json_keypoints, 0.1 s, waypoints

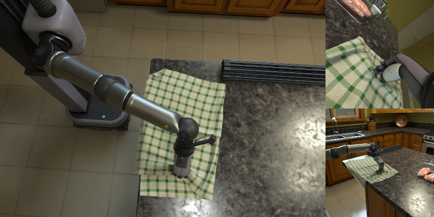R 588 -525 945, 6 -6 -100, -14 -99 5, 0, tips 12 33 105, 18 40 105, 3 39 105, -11 39 103. Camera 519 -581 1767, -2 32 -95, 100 7 0
{"arm": {"points": [580.5, -517.8, 1064.5, 589.4, -515.2, 944.4, 586.6, -534.9, 945.5], "thumb": [11.6, 32.7, 104.7], "index": [18.1, 39.8, 104.8], "middle": [3.0, 39.3, 105.0], "ring": [-10.9, 38.5, 102.5]}}

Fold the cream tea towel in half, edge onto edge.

{"arm": {"points": [585.5, -515.2, 1081.8, 599.3, -516.5, 962.2, 596.9, -536.3, 963.8], "thumb": [19.2, 74.0, 77.1], "index": [14.1, 15.8, 89.4], "middle": [5.0, 27.0, 97.8], "ring": [-10.9, 39.2, 102.3]}}
